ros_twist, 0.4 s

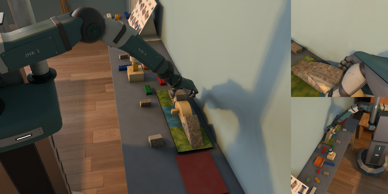R -82 725 884, -26 5 -96, 19 98 0, 69, tips 16 4 125, 21 88 126, 4 87 125. Base. Camera 663 237 1565, -73 30 -62, 37 93 1

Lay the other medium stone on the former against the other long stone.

twist: {linear: {x: 0.004, y: -0.006, z: 0.039}, angular: {x: 0.00, y: 0.00, z: 0.00}}
gripper: {position: 0.067}
thumb: {thumb_x: 0.000, thumb_y: 0.002, thumb_z: 0.000}
index: {index_x: 0.000, index_y: 0.000, index_z: 0.000}
middle: {middle_x: 0.000, middle_y: 0.000, middle_z: 0.000}
cmd_vel: {linear: {x: 0.000, y: 0.000}, angular: {z: 0.000}}
